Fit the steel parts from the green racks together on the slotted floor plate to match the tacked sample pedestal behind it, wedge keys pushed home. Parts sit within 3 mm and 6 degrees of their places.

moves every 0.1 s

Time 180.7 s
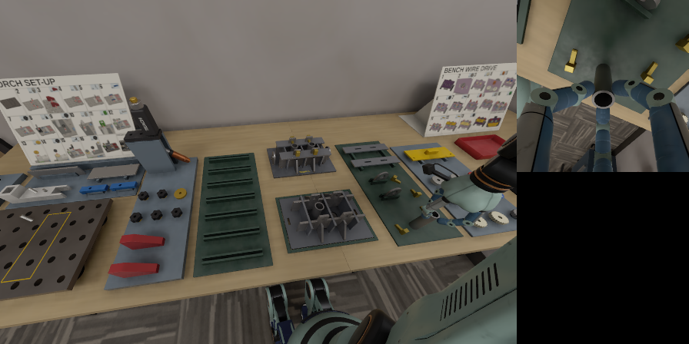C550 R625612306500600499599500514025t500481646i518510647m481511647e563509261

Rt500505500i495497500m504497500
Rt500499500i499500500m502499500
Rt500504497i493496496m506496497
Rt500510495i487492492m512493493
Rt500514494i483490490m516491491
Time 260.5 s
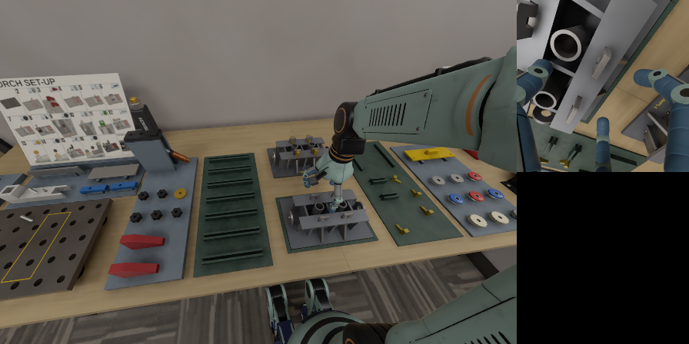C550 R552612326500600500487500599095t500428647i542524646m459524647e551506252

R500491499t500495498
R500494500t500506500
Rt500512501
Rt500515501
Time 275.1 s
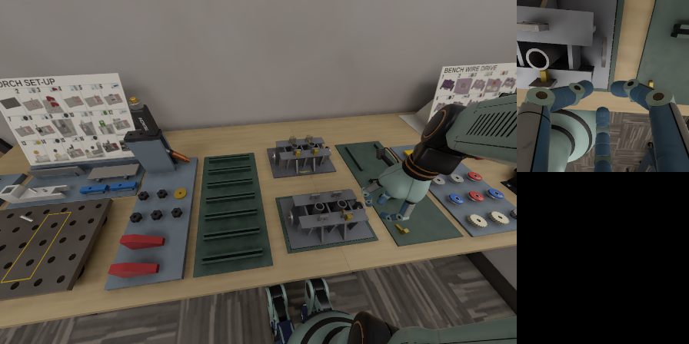C550 R586607309499600500595501470029t500479646i517510646m477513646e546505241

R547521491500495499500t500506498i493496497m506497498
R546523487500495499500t500501500i502501500m503498500
R542523483500496499500t500499501m502499501
R537522481500496499500i505503502m501499502
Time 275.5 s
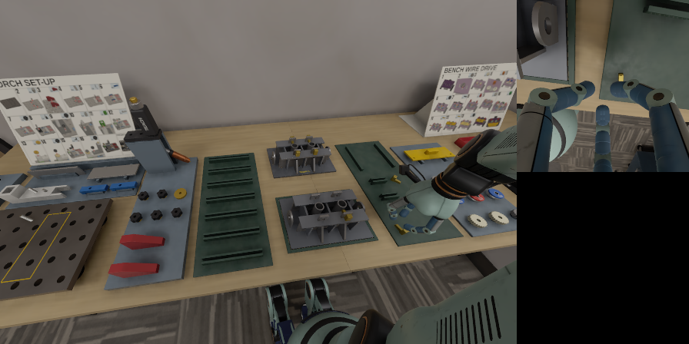C550 R605616303498600501597502477026t500480646i517510646m479512646e552506252

R529518483t500501500i499499500m501500500
R519512488500498499500t500499500i501500501m502499500
R509507493m502499500
hold
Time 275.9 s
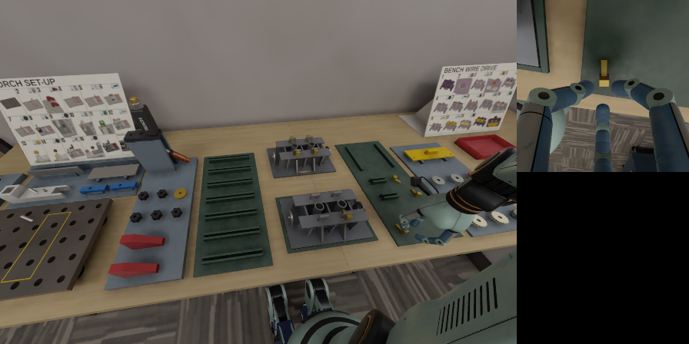C550 R612621298499600501598501479026t500479647i518510647m481511647e556507256

R500500500
hold
R500501500
R501507500
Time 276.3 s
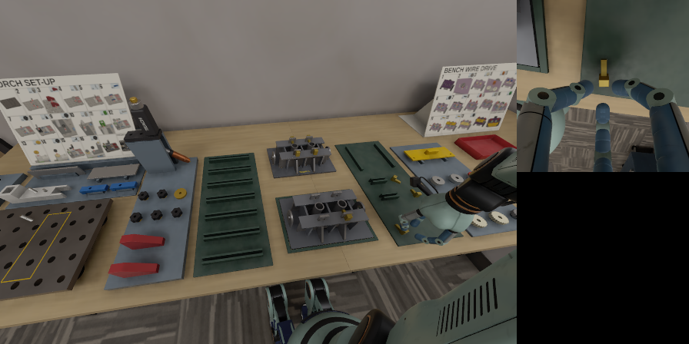C550 R612621298499600501598501479026t500479647i518510647m482510647e556507256

R501514500t500501500i499500500m501500500
R501517500t500504499i494497498m505497498
R500515500t500501500i499500500m501500500
R500509500t500504499i495497498m505497498
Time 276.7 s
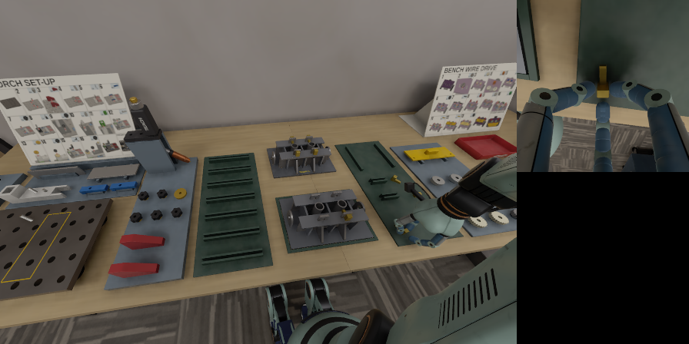C550 R613628298499600500598501479021t500481646i515509646m484509646e560508259

R500503500t500499501i502501501m499501501
hold
Rt500504501i497498501m502499501
R500500500t500505500i496498500
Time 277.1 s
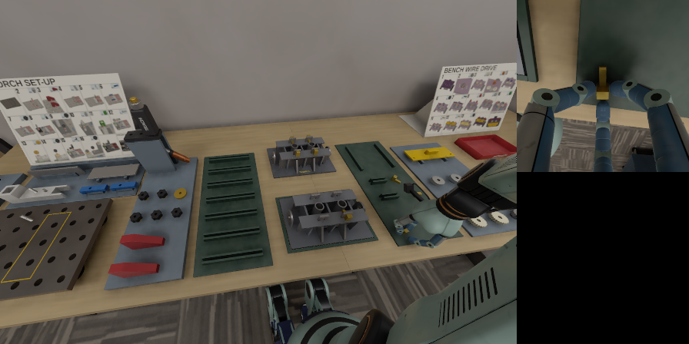C550 R613628298499600501598501479018t500483647i515508647m485509647e560508259

Rt500506500i495497500m504497500
Rt500501500i499499500m504497500
Rm504497500
Rt500500499i500499499m505497500
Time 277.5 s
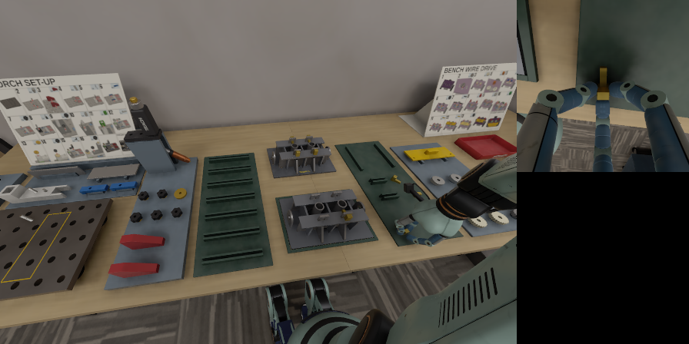C550 R613628298499600501598501479013t500484648i514509648m490506647e560508259

Rm505497500
Rm505497500
Rt500502499i499499499
Rt500507497i492495496m506497496
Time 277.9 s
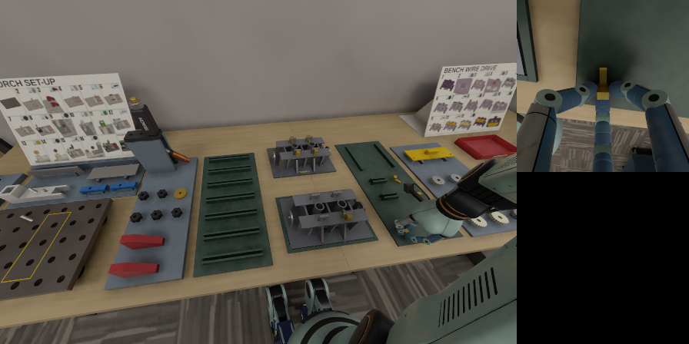C550 R613628298499600501598501479010t500484647i514508647m494503647e560508259

Rt500511495i487492493m510494492
Rt500512494i484491491m513493490
Rt500512494i485491491
Ri485490491
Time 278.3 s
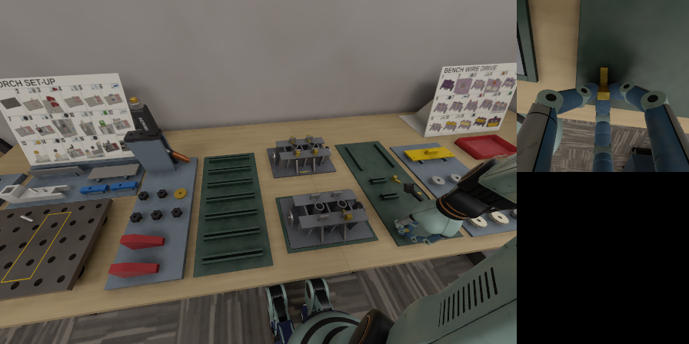C550 R613628298499600501598501479006t500486646i512508646m495503645e560508259

R500498500
R499489501
R496479503500501500500t500512494
R487472510i485489491
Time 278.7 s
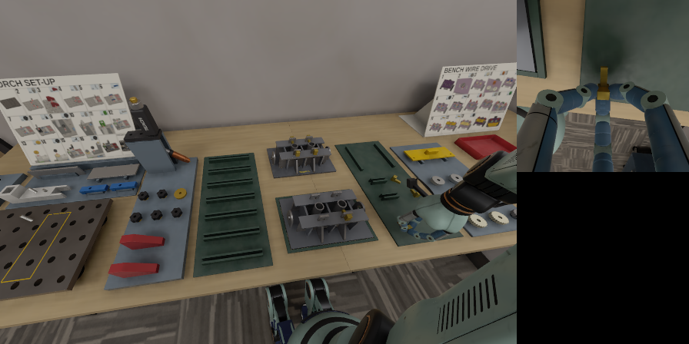C550 R611622299499600501598501478006t500486646i511508646m495503645e557508257

R478469517500501500500
R470470522501502500500
R465474523501503501500
R461476521501503501500
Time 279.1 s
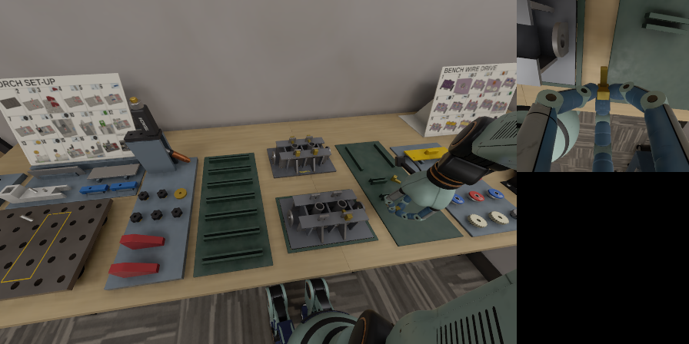C550 R598610309500600501597501475006t500486646i511508646m495502645e550506250

R457478517502503501500
R455480511502503501500
R453481505502504501500i486488491
R453485497502504502500
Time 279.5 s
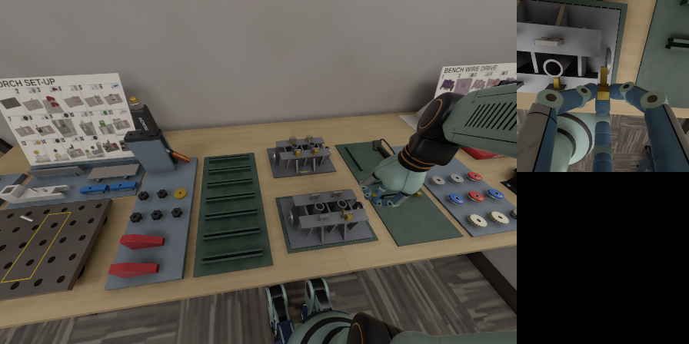C550 R578601312500600504595501470006t500486646i511508646m495502645e545505238

R452488489502504502500
R455492480502504501500
R457496473502503501500
R461502468501503502500
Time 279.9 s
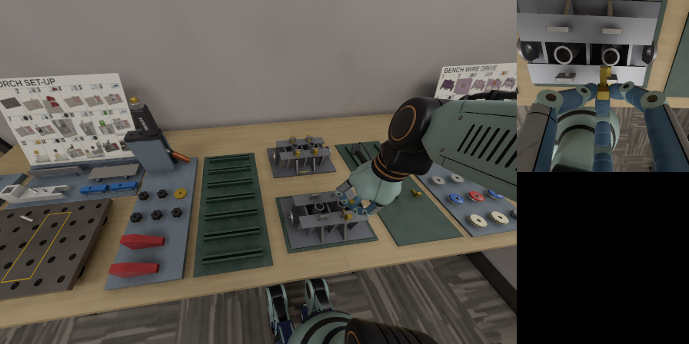C550 R559598303500600507594503465006t500486646i512508646m495502645e546506220

R465508466501503502500
R472517469501503501500
R480524476
R489525486
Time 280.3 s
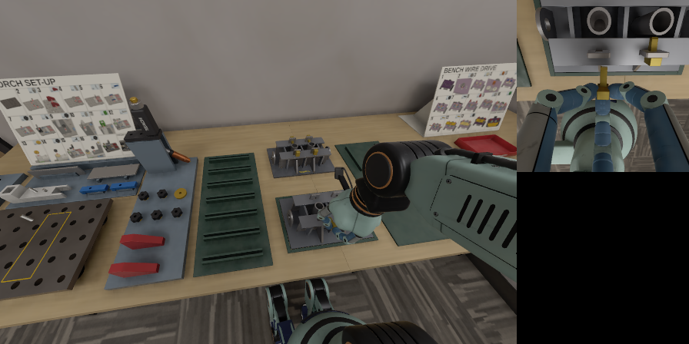C550 R548606291500600508593503462006t500486646i512508646m495502645e554508207

R496521495t500513494i486487490
R499512499
R499504500500500501500
hold
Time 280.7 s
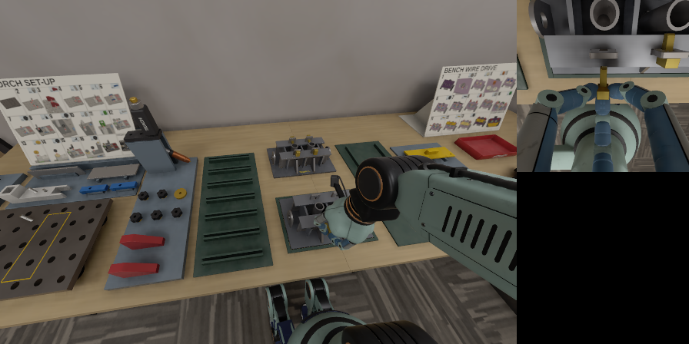C550 R548610290499600508593504462006t500486646i512508646m496502645e555508209

hold
R501502503500498500500
R501504506500497500500
R500503507
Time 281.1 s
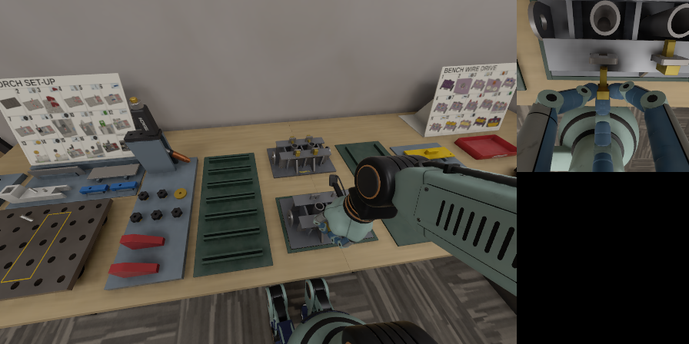C550 R548611292499600508593504465006t500486646i512508646m496502645e554507211

R499501506t500513493m511494493
R499500504
R499500504
R499500506
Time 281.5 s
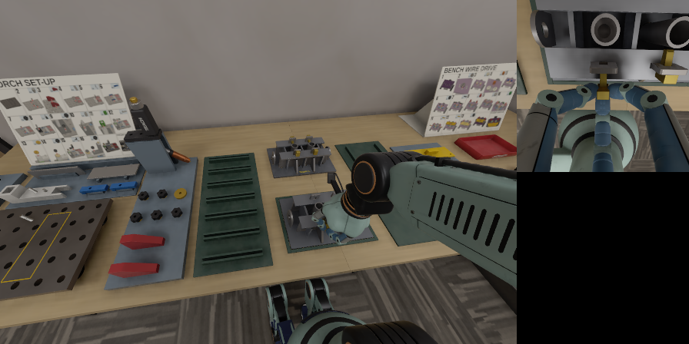C550 R548611294499600508593504465006t500486646i512508646m495502645e554506213

R499500507
R499500506
R500500505
R500500503
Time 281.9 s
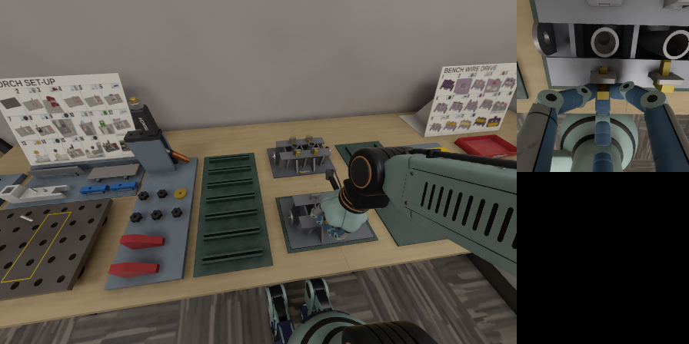C550 R547611297499600508593504465006t500486646i512508646m495502645e554506216

hold
hold
Rt500510495i489490492m508496495
Rt500503499i496496498m503499499
Rt500499500i501500500m499501500
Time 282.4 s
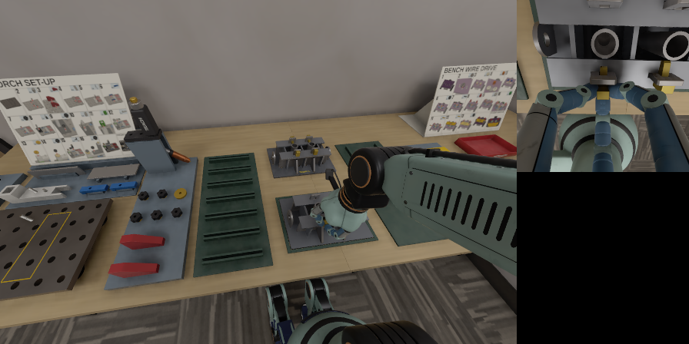C550 R547611297499600508593504465007t500486647i512508646m495503646e554506217

Rt500497500i503501500m497501500
Rt500495500i504502500m496502500
Rt500483499i515508499m480512500
Rt500485500i513507500m481511501
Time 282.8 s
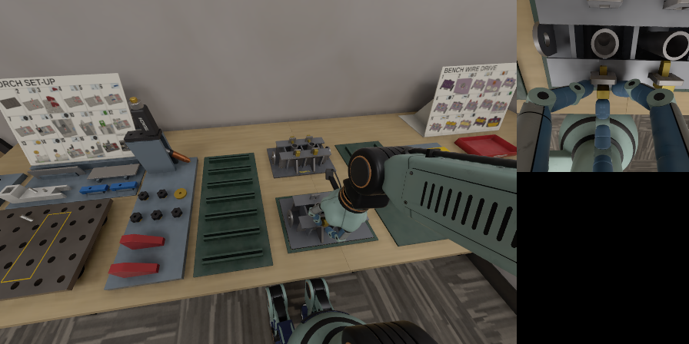C550 R547611297499600508593504465028t500475646i520512646m485508646e554506217

Rt500491500i509505500
hold
hold
hold
hold
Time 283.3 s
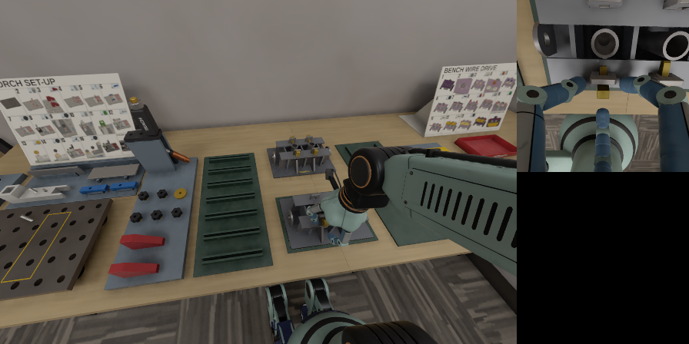C550 R547611297499600508593504465044t500470647i526515646m474515646e554506217

R499500506496501499500
R498499512492502499500
R498500514494502499500
R498500512498501500500
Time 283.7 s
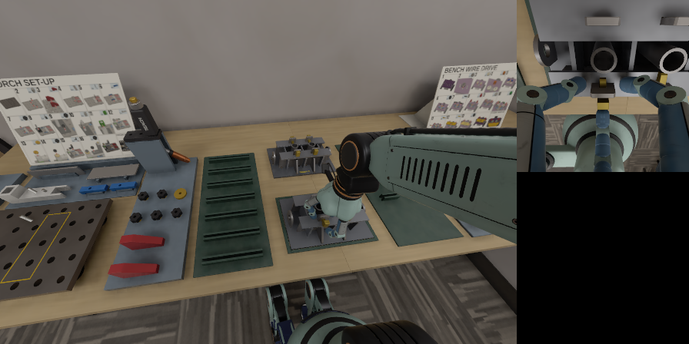C550 R547611301500600500593500462044t500470647i526515646m474515646e554505225

R498500509
R499500508
R499500507
R500500505
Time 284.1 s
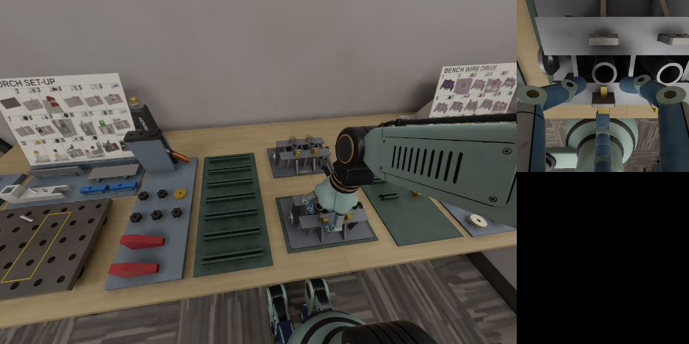C550 R546611304500600500593500462044t500470647i526515646m474515646e553504230

R500500502
hold
hold
R500499498
R501497497t500505500i496497500
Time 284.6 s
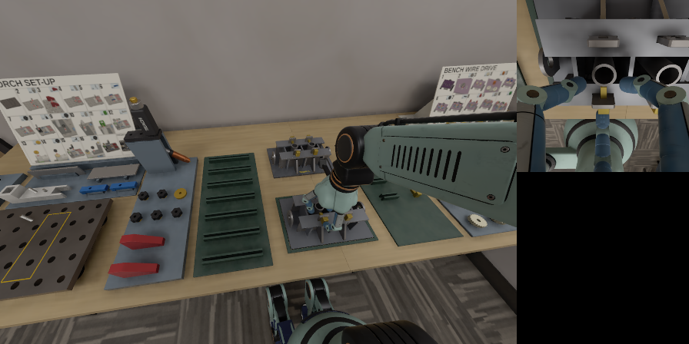C550 R546611304500600500593500462045t500470647i526515646m474515646e553504230

R501488497i492495500
R503480499t500505500i496498500
R513478503500501500500t500505500i496498500
R525482507t500501500i499499500m501500500
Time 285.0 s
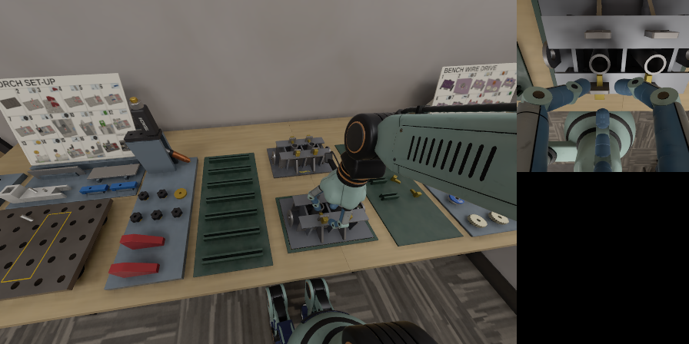C550 R549604304499600500593501462036t500476647i521512646m474515646e552505226

R537490511500502500500t500504498i494496498m507496498
R546497514t500502500i498499500m504498500
R550503514499502499500m504498500
R551506514m502499501
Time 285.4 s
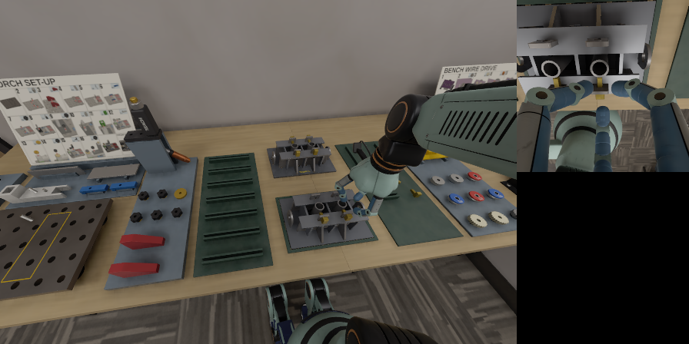C550 R567602310499600500591501459029t500479646i518510646m478513646e547505233

R549509514500502499500m503498501
R549510514t500502499i498498499m502499499
R549511514500502499500t500507497i491495496m508495496
R549512514500502498500t500500501i501500500m502499500
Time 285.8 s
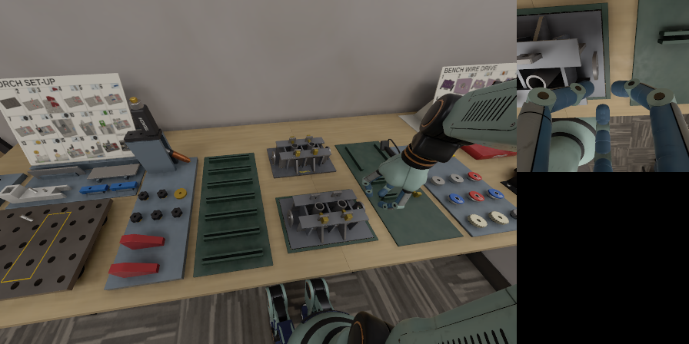C550 R589605316498600500590502457023t500481645i516509645m482510645e550506249

R549513514500502498500t500498501
R549514515500502499500i505503502
R550515515501502499500
R549515514501502499500
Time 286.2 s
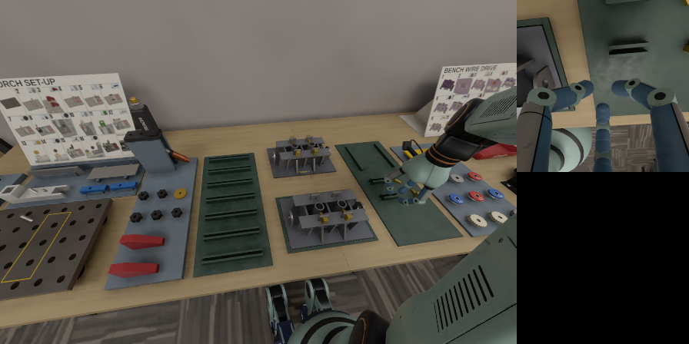C550 R610611323499600500589501454026t500479647i518510646m482510647e561510263

R548515514500502499500
R547515514500502499500
R547516514500502499500
R542515512500502499500
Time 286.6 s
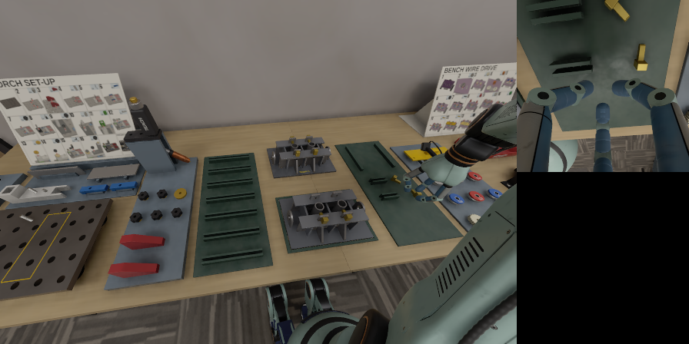C550 R631617329499600500587501451026t500479646i518511646m482510647e575517275

R534512510
R523508507501501499500
R511504504
hold
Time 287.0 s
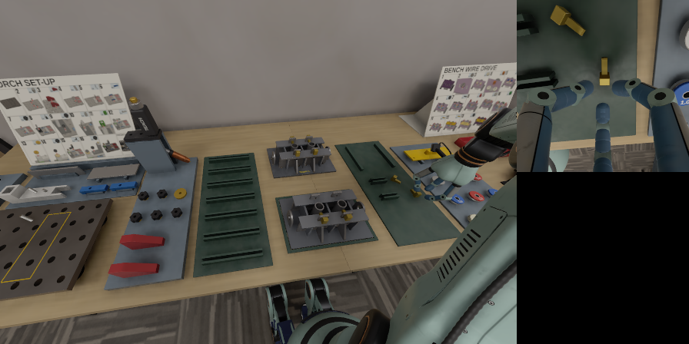C550 R642621332499600500587501450026t500479646i518511646m482510647e583522279

hold
hold
R500508500
R500515501500499500500m501500500
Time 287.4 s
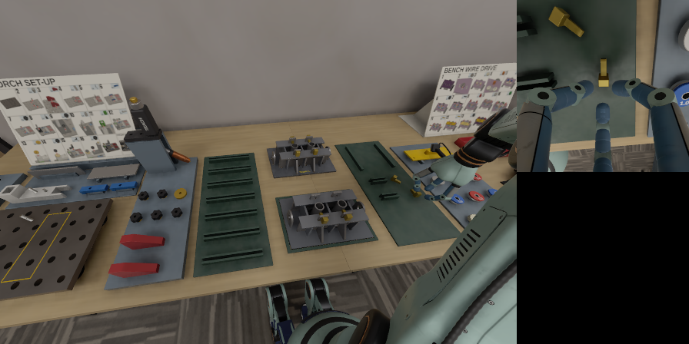C550 R642622332500600501587501450026t500479646i518511646m482510647e583522280

R500517501t500504498i495497498m505497497
R500515500t500501500i501500500m501500500
R500508500t500505499i495497498m506496498
Rt500508497i490494495m510494495
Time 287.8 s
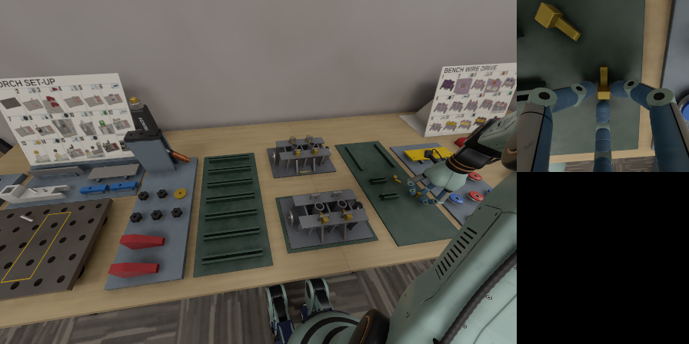C550 R642628332499600500587501451021t500481646i517509645m485509646e585524281

Rt500511495i486492493m514492492
Rt500497501i504502502m500500502
Ri505501503m492504505
Rt500501500i499498500m498501502
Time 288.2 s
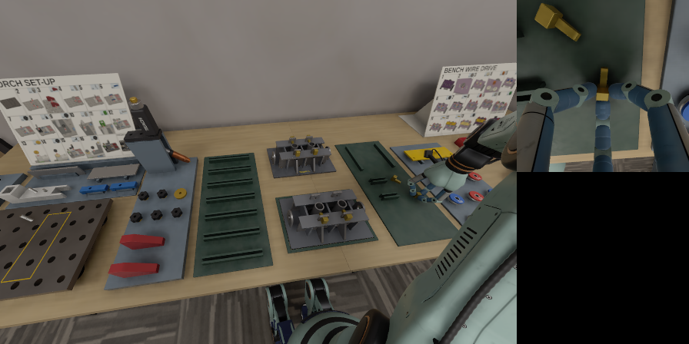C550 R642628332500600501587501451015t500482646i515509645m490506645e585524281

Rt500508497i490494495m507496496
Rt500512495i486492492m513493492
Rt500506498i493495497m506497497
R500494500500499500500t500504499i496495498m501499500
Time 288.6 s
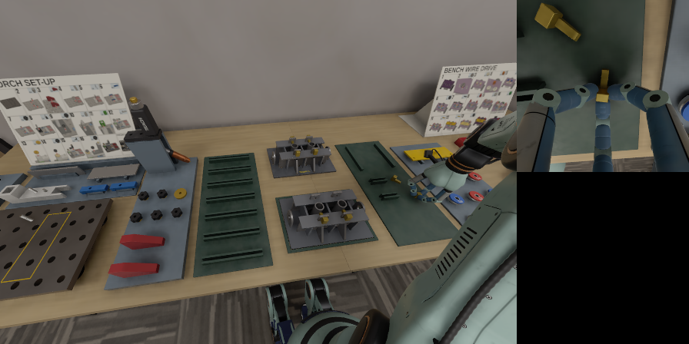C550 R642628332500600500587501451009t500485645i511508644m493504643e585524281

R498483500500498500500t500505498i495494497m503498499
R495476500500494500500t500507497i493493496m504498498
R490475500500489500500t500508497i492493496m506497497
R487478500500485500500i492492495
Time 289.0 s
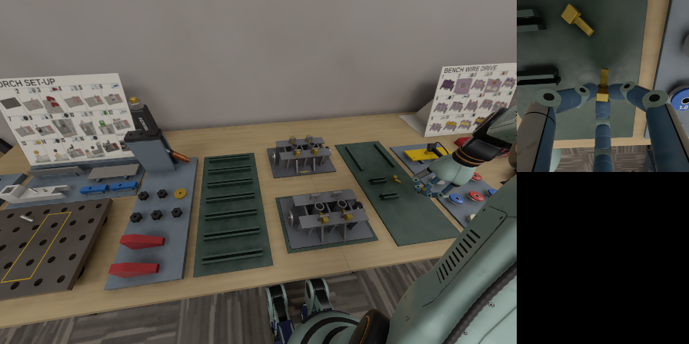C550 R639620332500600501591501459009t500485645i512508645m493504643e581521279

R484482500500482500500t500508496i491492495
R483484501500481500500m505496497
R483486501500482500500t500509496i491491494m506496497
R485488500500482501500t500509496i490491494m507496496
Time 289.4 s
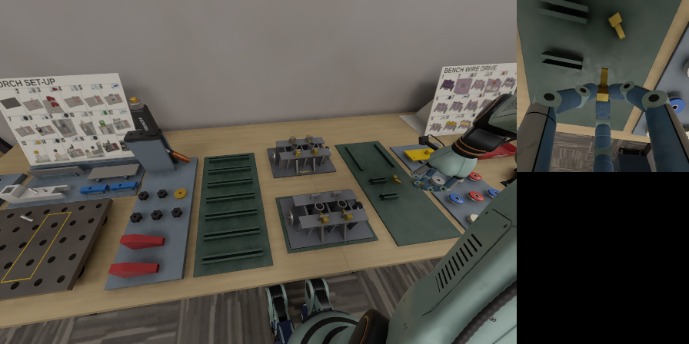C550 R632612332500600501599500485008t500486645i512508645m493504643e575517275

R485489501500481501500i490490493
R484490501501481501500t500510495i489490493m507495495
R483491500501482500500t500511494i488489492m508495494
R483492500500482500500m508495495
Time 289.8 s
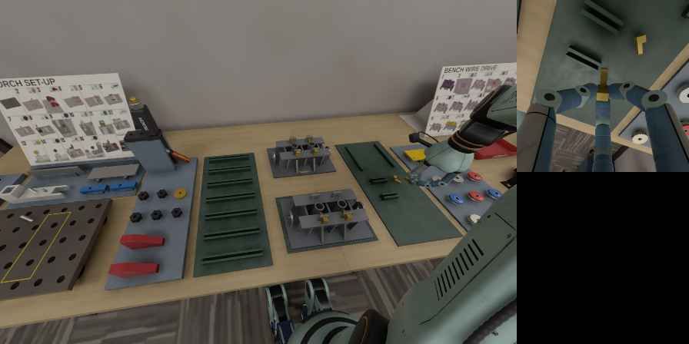C550 R625608332499600502599501514008t500486646i512507645m494504643e570514272

R484492501500482501500
R484492501500481501500
R485492501500482500500
R484493501500482501500
